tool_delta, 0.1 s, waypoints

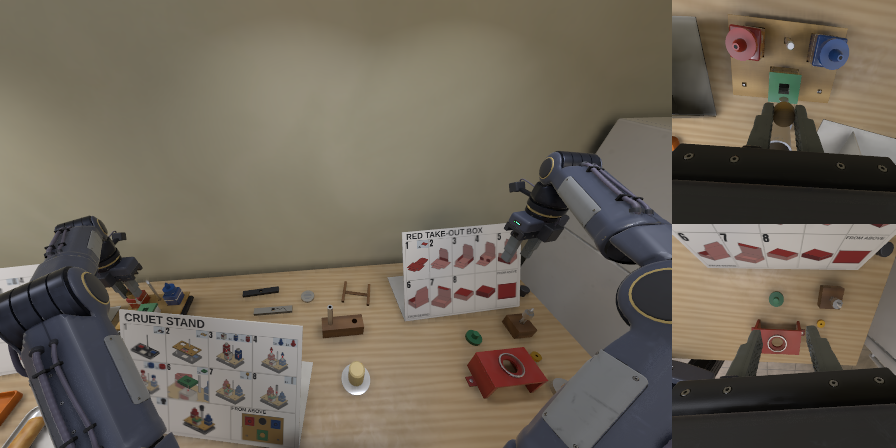R 451 417 435, 0 100 -1, 97 0 24, 48. L -597 580 443, 1 100 -1, 99 -1 12, 22. Base. Camera 744, 0 60 80, 100 0 0

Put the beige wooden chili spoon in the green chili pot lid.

R500500500 L500499522501500501478 B500500500
